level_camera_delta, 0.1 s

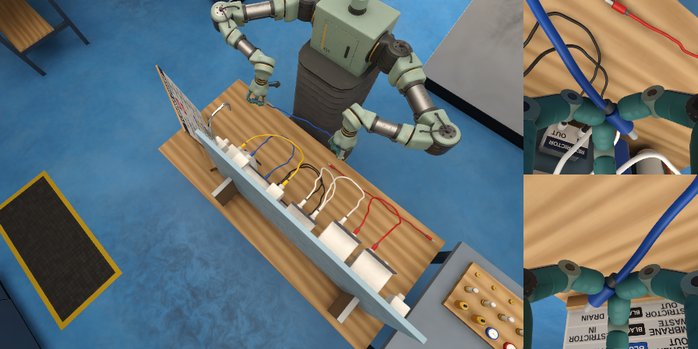R -91 1114 774, -24 97 -6, -26 -12 -96, 8, tips 0 -14 133, 8 8 131, -4 10 131. L 281 1059 461, -4 99 -16, 95 8 30, 8, tips 0 15 132, 9 -8 131, -4 -9 130. Base. Camera 1301, -5 94 33, 100 5 0

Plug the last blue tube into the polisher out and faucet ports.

R486453462495475498492t500511493i490492492m505490493 L446450511498525506492t500490495i491508492m506510493 B500500500
